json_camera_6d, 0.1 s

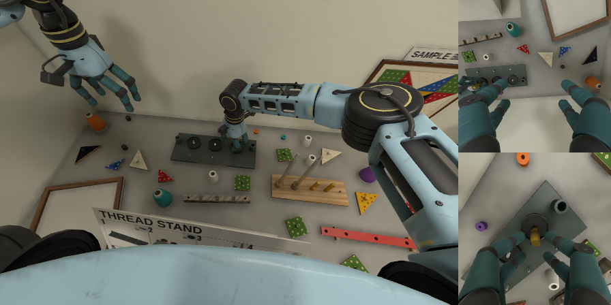R 17 -38 666, 0 51 86, 60 68 -41, 28, tips 19 -22 131, 19 22 131, -19 22 131, -19 -22 131. L -282 -132 437, 0 51 86, -98 -18 11, 80, tips 18 48 131, 19 -48 131, -19 -49 131, -19 48 131. Base. Head 5 59. Camera 620, 0 -51 -86
{"right": {"position": [0.017, -0.038, 0.666], "rotation": [0.797, -0.520, 0.307, 0.604, 0.685, -0.409], "gripper": 0.028, "thumb": [0.019, -0.022, 0.131], "index": [0.019, 0.022, 0.131], "middle": [-0.019, 0.022, 0.131], "ring": [-0.019, -0.022, 0.131]}, "left": {"position": [-0.282, -0.132, 0.437], "rotation": [-0.211, 0.840, -0.500, -0.978, -0.179, 0.112], "gripper": 0.080, "thumb": [0.018, 0.048, 0.131], "index": [0.019, -0.048, 0.131], "middle": [-0.019, -0.049, 0.131], "ring": [-0.019, 0.048, 0.131]}, "base": [0.000, 0.000, 0.000], "head": [0.085, 1.028]}

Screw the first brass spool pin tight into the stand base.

{"right": {"position": [0.016, -0.038, 0.666], "rotation": [0.797, -0.520, 0.307, 0.604, 0.684, -0.409], "gripper": 0.023, "thumb": [0.019, -0.019, 0.130], "index": [0.019, 0.018, 0.130], "middle": [-0.019, 0.018, 0.130], "ring": [-0.019, -0.019, 0.130]}, "left": {"position": [-0.282, -0.132, 0.437], "rotation": [-0.211, 0.840, -0.500, -0.978, -0.179, 0.111], "gripper": 0.081, "thumb": [0.018, 0.048, 0.131], "index": [0.019, -0.048, 0.131], "middle": [-0.019, -0.048, 0.131], "ring": [-0.019, 0.048, 0.131]}, "base": [0.000, 0.000, 0.000], "head": [0.085, 1.028]}
